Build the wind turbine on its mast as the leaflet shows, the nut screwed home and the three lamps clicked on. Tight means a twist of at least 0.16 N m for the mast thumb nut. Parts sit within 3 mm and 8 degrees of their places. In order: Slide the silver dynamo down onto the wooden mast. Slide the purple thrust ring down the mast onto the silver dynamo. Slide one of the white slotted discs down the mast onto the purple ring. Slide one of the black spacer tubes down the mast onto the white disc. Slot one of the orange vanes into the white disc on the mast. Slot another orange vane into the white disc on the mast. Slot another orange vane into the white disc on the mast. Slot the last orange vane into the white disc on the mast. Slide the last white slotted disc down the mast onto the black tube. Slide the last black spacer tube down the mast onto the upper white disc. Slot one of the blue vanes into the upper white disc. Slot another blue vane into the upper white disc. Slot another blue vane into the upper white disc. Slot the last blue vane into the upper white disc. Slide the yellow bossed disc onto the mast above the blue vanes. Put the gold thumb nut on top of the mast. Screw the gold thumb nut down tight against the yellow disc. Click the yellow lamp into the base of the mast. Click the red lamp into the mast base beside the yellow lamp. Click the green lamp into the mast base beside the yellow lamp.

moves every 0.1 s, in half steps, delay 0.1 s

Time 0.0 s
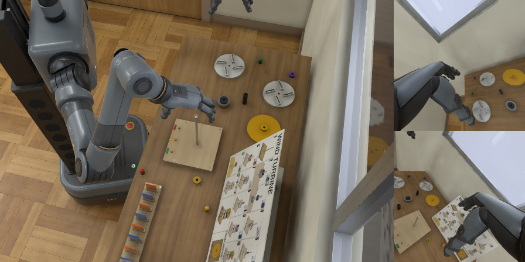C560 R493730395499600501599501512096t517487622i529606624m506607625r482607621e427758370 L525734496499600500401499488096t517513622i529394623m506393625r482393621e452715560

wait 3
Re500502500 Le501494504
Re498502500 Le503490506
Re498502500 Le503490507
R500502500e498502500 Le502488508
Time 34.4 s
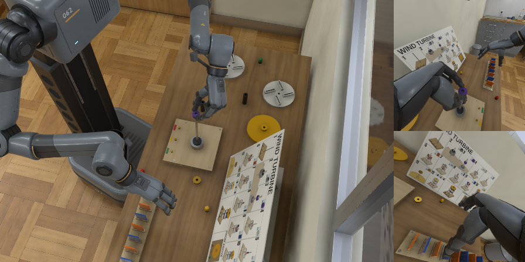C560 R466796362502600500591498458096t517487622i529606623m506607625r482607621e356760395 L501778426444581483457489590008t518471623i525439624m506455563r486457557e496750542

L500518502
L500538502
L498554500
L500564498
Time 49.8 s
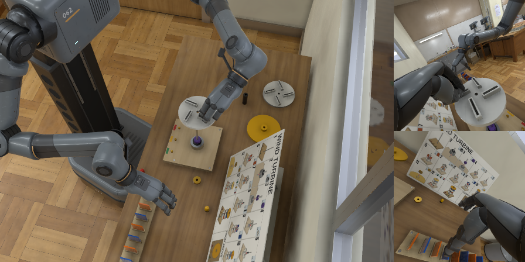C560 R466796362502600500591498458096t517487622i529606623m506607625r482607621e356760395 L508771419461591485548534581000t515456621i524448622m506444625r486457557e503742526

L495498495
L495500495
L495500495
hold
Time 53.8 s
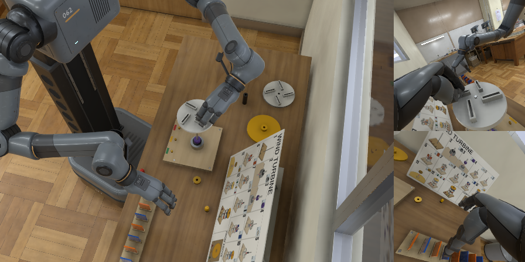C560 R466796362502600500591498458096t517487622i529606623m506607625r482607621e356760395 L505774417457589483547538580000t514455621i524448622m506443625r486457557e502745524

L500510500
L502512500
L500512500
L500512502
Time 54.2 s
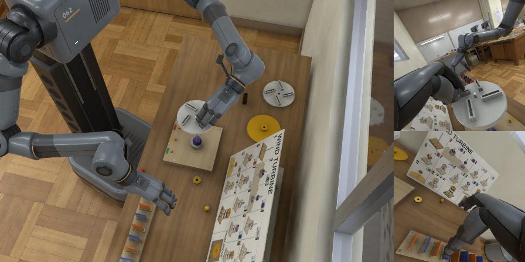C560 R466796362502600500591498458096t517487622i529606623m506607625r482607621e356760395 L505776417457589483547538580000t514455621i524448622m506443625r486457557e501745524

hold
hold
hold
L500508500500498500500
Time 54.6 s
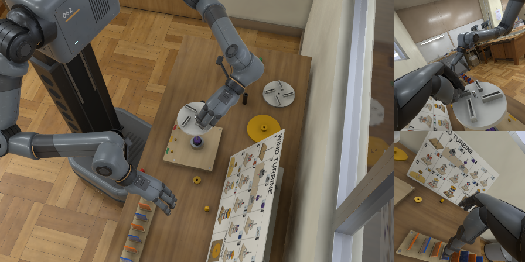C560 R466796362502600500591498458096t517487622i529606623m506607625r482607621e356760395 L505777417457589483547538580000t514455621i524448622m506443625r486457557e501746524

L500520502500494500500
L501532504500490500500
L503538504500488498500
L503544504500486500500
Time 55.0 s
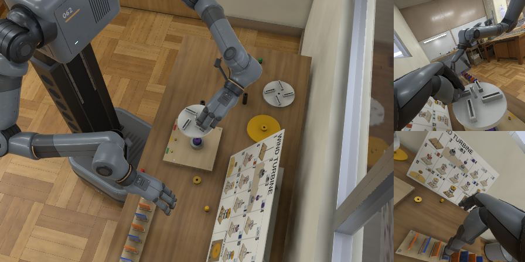C560 R466796362502600500591498458096t517487622i529606623m506607625r482607621e356760395 L506783417458589480542538583000t514455621i524448622m506443625r486457557e499748526

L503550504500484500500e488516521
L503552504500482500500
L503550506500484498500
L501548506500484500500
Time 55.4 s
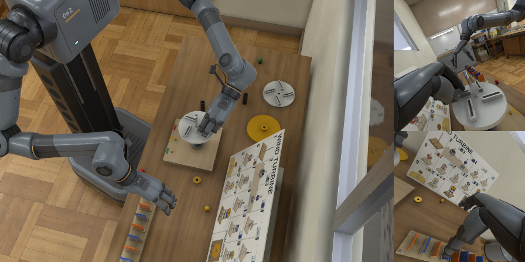C560 R466796362502600500591498458096t517487622i529606623m506607625r482607621e356761395 L506794418461589475531538587000t514455621i524448622m506443625r486457557e496752530

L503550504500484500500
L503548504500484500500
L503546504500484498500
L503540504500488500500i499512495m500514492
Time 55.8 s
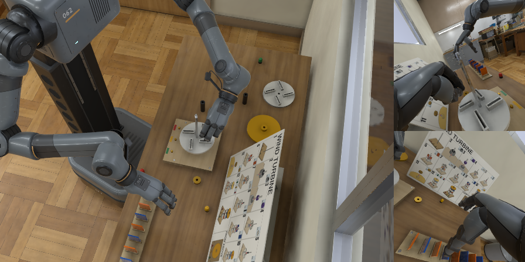C560 R466796362502600500591498458096t517487622i529606623m506607625r482607621e356761395 L507805419464589471521538590000t515453620i524447622m506447623r486457557e492756533

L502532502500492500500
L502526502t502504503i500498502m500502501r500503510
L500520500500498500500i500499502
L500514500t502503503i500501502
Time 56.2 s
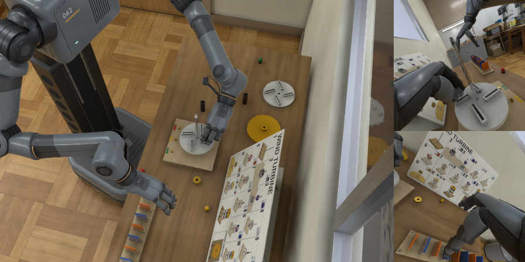C560 R466796362502600500591498458096t517487622i529606623m506607625r482607621e356761395 L507811420465589469517538591000t516457622i524446624m506447625r487460564e490758533

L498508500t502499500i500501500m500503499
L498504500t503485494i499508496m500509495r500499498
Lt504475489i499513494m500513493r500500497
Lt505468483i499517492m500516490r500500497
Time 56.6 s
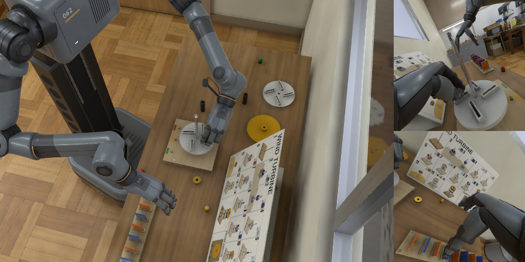C560 R466796362502600500591498458096t517487622i529606623m506607625r482607621e356761395 L507812420465589469517538591000t516455622i524447624m506450624r487459565e489759532

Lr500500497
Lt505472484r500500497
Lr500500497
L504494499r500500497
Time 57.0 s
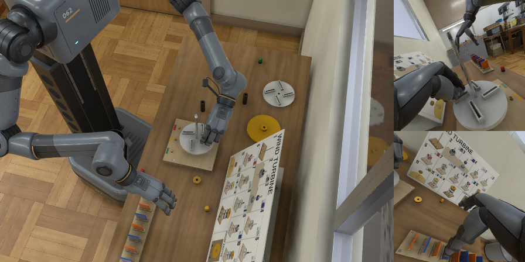C560 R466796362502600500591498458096t517487622i529606623m506607625r482607621e356761395 L507812420465589469517538591000t516453622i524446624m506450624r487460561e489759532

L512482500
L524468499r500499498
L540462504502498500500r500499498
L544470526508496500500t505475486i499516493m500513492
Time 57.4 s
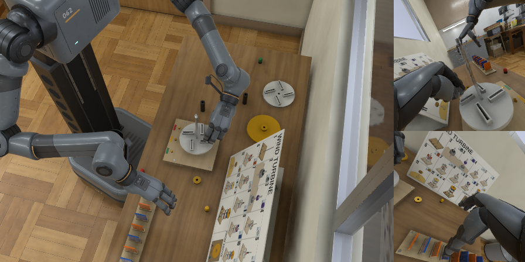C560 R466796362502600500591498458096t517487622i529606623m506607625r482607621e356761395 L512806420466589470517538591000t516452622i524446624m506450624r487459558e492756532

L526494562515492501500t503490494i500505497m500502496r500501503e512478551
L508514592519488502500t501513501i501489501m500487501r500502506
L494524605522488506500t501521502i501487501m500484501r500502507
L492524604522488506500t500523502i501489500m500486501r500500506
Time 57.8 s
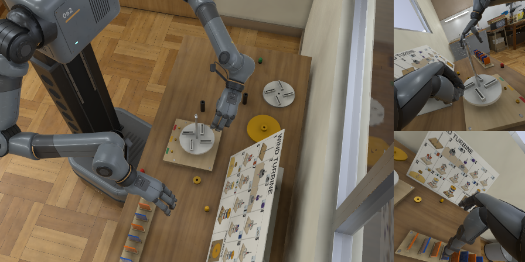C560 R466796362502600500591498458096t517487622i529606623m506607625r482607621e356760395 L515808437466592479509526596007t517462622i525438625m506440624r487461563e492752546

L493526601522486506500t500515501i501492499m500490500
L496524595522488506500
L498520584520490506500i500497500
L499516567515492505500
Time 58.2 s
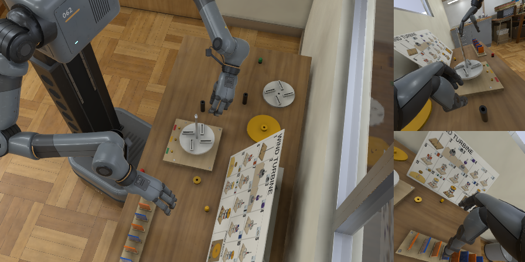C560 R466796362502600500591498458096t517487622i529606623m506607625r482607621e356760395 L514812458464593490499511599030t517477623i526430624m506430624r487460567e489748561

L500514551511494504500
L500508533507496503500
L501504514
hold
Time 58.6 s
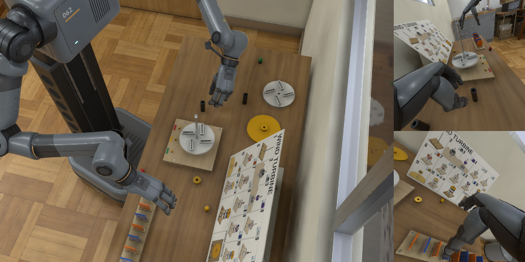C560 R466796362502600500591498458096t517487622i529606623m506607625r482607621e356760395 L514814466462592493495505600031t517477623i526430624m506430624r487460567e488746566

hold
hold
L487510498
L475524495502500502500
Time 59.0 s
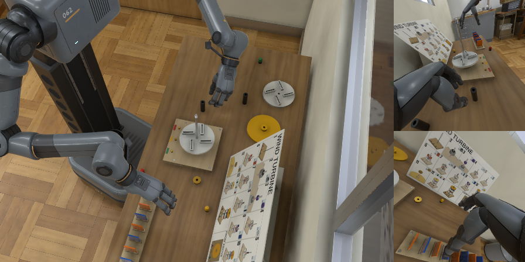C560 R466796362502600500591498458096t517487622i529606623m506607625r482607621e356760395 L514815466462592493495505600031t517477623i526430624m506430624r487460567e487746566

L464532493
L462532493
L471530498e492508502
L484526499
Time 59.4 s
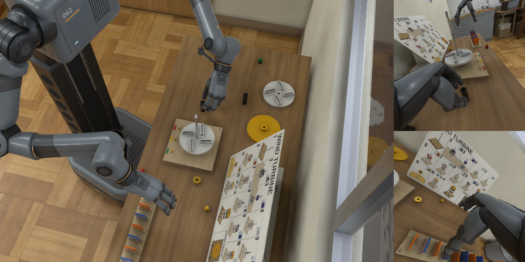C560 R465796362502600500591498458096t517487622i529606623m506607625r482607621e356760395 L506822465461592494495504600031t517477623i526430624m506430624r487460567e485749565

L494514499
hold
hold
Lt500497500i500502500m500502500
Lt500495500i500504500m500504500
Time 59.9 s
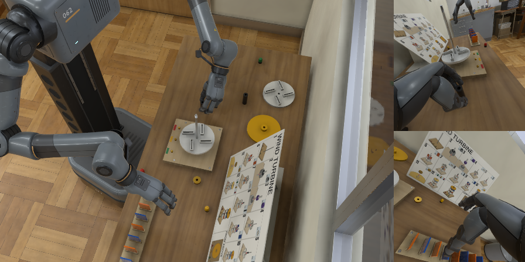C560 R466796362502600500591498458096t517487622i529606623m506607625r482607621e356760395 L506824465461592494495504600030t517477623i526430624m506430624r487460567e485749565

hold
Lt500496500i500504500m500504500
Lt500497500i500504500m500504500
Lt500497500i500504500m500504500
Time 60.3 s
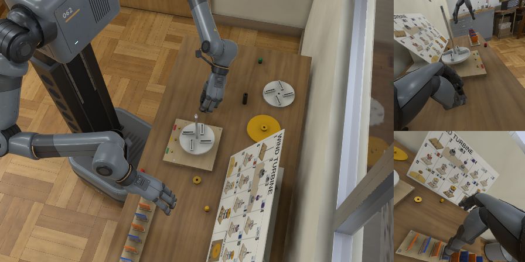C560 R466796362502600500591498458096t517487622i529606623m506607625r482607621e356760395 L506824465461592494495504600020t517471623i525435624m506435624r487460567e485749565

Lt500497500i500504500m500504500
Lt500497500i500504500m500504500
Lt500496500i500504500m500504500
Li500504500m500505500
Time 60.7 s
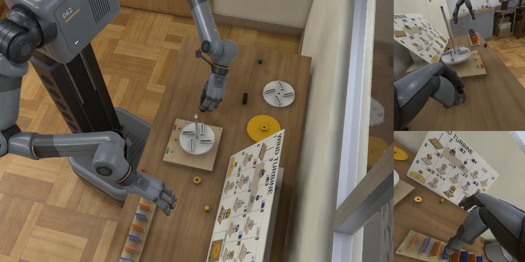C560 R466796362502600500591498458096t517487622i529606623m506607625r482607621e356760395 L506824465462592494495504600012t517469624i525440625m506440625r487460567e485749565

Lt500501500i500505500m500499500
Lt500495498i500501499m500501499
Lt501487496i500504498m500505497r500500498
Lt501484496i500504498m500506498r500500497
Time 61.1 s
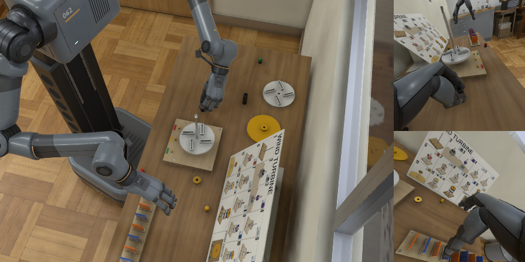C560 R466796362502600500591498458096t517487622i529606623m506607625r482607621e356760395 L506824465462592494495504600010t517467623i525441624m506440624r487460566e485749565

Lt501487496i500506498r500500497
L500498500m500507497r500500497
L500482500r500500497
L500462498i499507498r500500497
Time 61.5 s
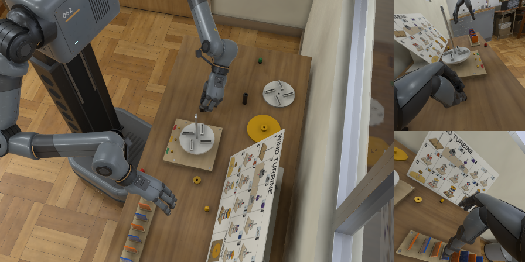C560 R466796362502600500591498458096t517487622i529606623m506607625r482607621e356760395 L506822465461592494495504600009t517466623i525441624m506440624r487460562e485749566

L497438484t502487496r500500497
L494420469500502498500m500507497r500500497
L494404458498502498500t502486495i499508497
L495396452498504498500t502484494m500509496r500499498
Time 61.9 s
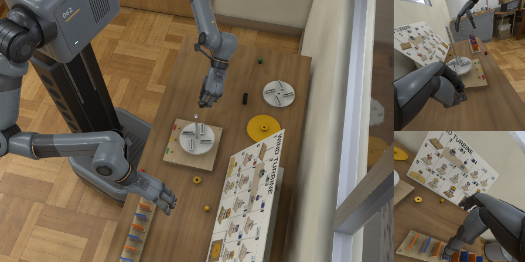C560 R466796362502600500591498458096t517487622i529606623m506607625r482607621e356760395 L505806459463593494496505600008t517466623i525441624m506441624r487460558e489744566

L494398446t502483494i499509496
L494400440500504498500i499509497r500499499
L491404434498504498500r500498499
L488408429498504498500
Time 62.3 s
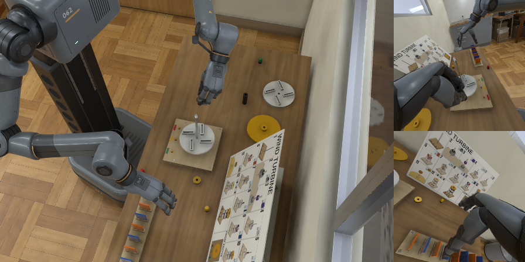C560 R466796362502600500591498458096t517487622i529606623m506607625r482607621e356760395 L503784446464593494499506600008t517466623i525441624m506441624r487458557e496741559

L489412425498506498500
L489416423498506498500
L488424429498504498500
L487438441498502498500
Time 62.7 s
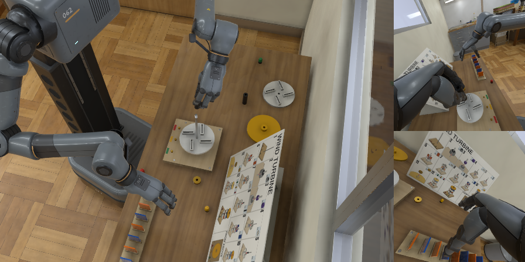C560 R466796362502600500591498458096t517487622i529606623m506607625r482607621e356760395 L501766430465593494503507600008t517466623i525442624m506441624r486457556e503739544

L491476465498502498500
L497512486
L501520496
hold
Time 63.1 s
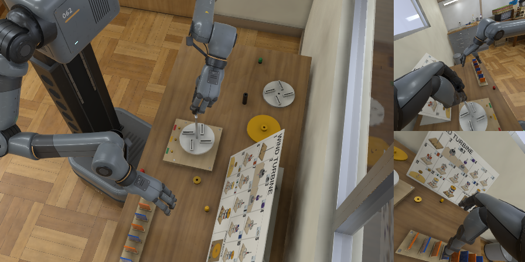C560 R465796362502600500591498458096t517487622i529606623m506607625r482607621e356760395 L500765425465594494504508600008t517466623i525442624m506441624r486457556e504739539

hold
hold
L498504502497500494500
L498510502496500489500
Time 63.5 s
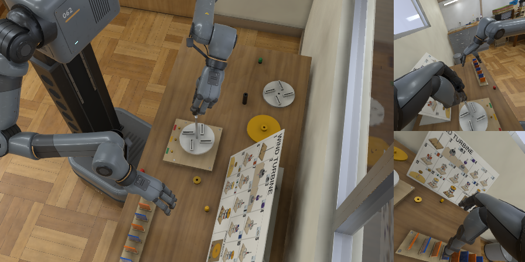C560 R466796362502600500591498458096t517487622i529606623m506607625r482607621e356760395 L500766425467594493504509600008t517466623i525442624m506441624r486457556e504740540

L498514502
L500512502
L502508500
L504502499
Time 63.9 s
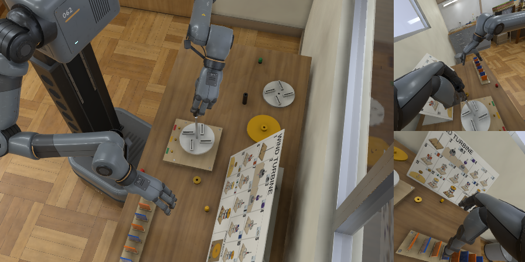C560 R466796362502600500591498458096t517487622i529606623m506607625r482607621e356760395 L500768425470595492504510599008t517466623i525442624m506441624r486457556e503741541

L500500500
L498500502
L496502503
L498500500
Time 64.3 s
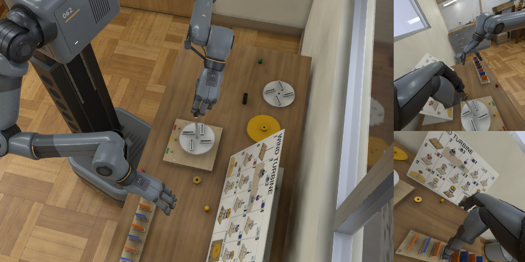C560 R466796362502600500591498458096t517487622i529606623m506607625r482607621e356760395 L500768426470595492504510599008t517466623i525442624m506441624r486457556e503741541

L498500498
L499500496
L501500496
L504500497
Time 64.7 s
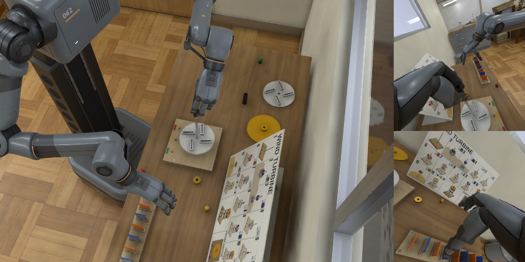C560 R466796362502600500591498458096t517487622i529606623m506607625r482607621e356760395 L500768425470595492504510599008t517466623i525441624m506441624r486457556e503741540

L502502502
L500506502
hold
hold
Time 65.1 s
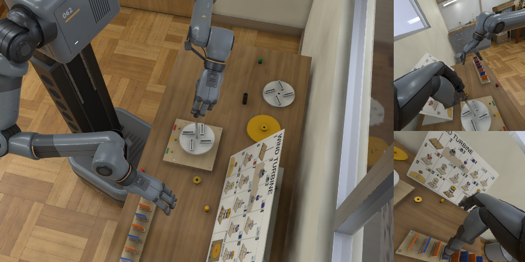C560 R466796362502600500591498458096t517487622i529606623m506607625r482607621e356760395 L500769425470595492504510599008t517466623i525442624m506441624r486457556e503741540

hold
L500516502
L501534504
L502548502501500506500
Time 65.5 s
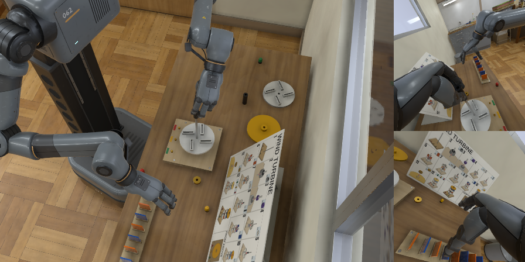C560 R466796362502600500591498458096t517487622i529606623m506607625r482607621e356760395 L500773426470595492504510599008t517466623i525442624m506441624r486457556e502742541

L502556500500500512500
L504570499499500516500t503484495i499510496
L504580499500500520500
L502584500501500516500
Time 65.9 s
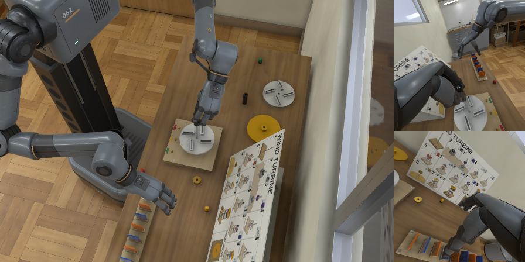C560 R465796362502600500591498458096t517487622i529606623m506607625r482607621e356760395 L500787425459591492503510599008t518466623i525442624m506442624r486457556e499747539

L500584500500500510500e486522489
L500574500
L498558500
L498542500
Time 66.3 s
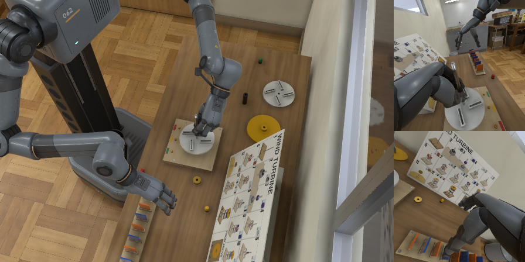C560 R466796362502600500591498458096t517487622i529606623m506607625r482607621e356761395 L500803425455589492503510599008t518466623i525442624m506442624r486457556e496752537

L498528502t501487496i499507497m500506498
L500514502t500496499i500502499m500502499
L500506502t500501500i500499500m500499500
Lt500501500i500499500m500499500
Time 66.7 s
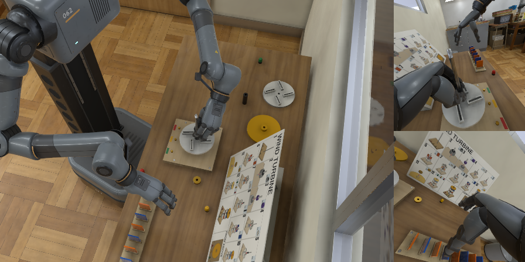C560 R466796362502600500591498458096t517487622i529606623m506607625r482607621e356761395 L500807425455589492503510599010t518467623i525440625m506441624r486457556e495753536

L500500500t500502500i500499500m500499500
Lt500502500i500498500m500498500
Lt500506500i501494500m500494500r500501502
Lt500507500i501491499m500491500r500501505
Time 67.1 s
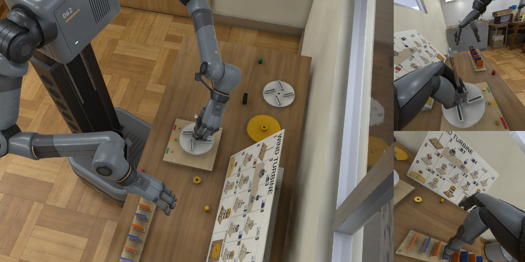C560 R466796362502600500591498458096t517487622i529606623m506607625r482607621e356761395 L500807425455589492503510599017t518470623i525437625m506437624r486457557e495753536

Lt499505500i501494500m500493501r500502506
Lm500497501r500502506
Lr500501505
Rr500495501
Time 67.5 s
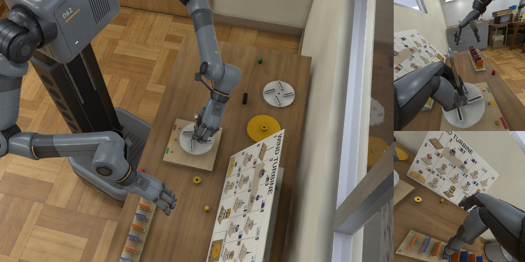C560 R466796362502600500591498458096t517487622i529606623m506607625r482607621e356761395 L500807425455589492503510599028t517475623i526431625m506431625r487460564e495753536

Rr502473499 Lr500500502
Rr505441478
Rr504443453
Rr502468449
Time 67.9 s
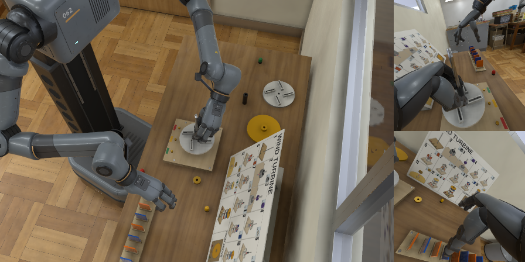C560 R466796362502600500591498458096t517487622i529606623m506607625r487548598e356761395 L500807425455589492503510599028t517475623i526431625m506431625r487460566e495753536

hold
Rr500499490
Rr500500498
R500502502500494500500t500504501i500496501m500496500r500500499 L502496502
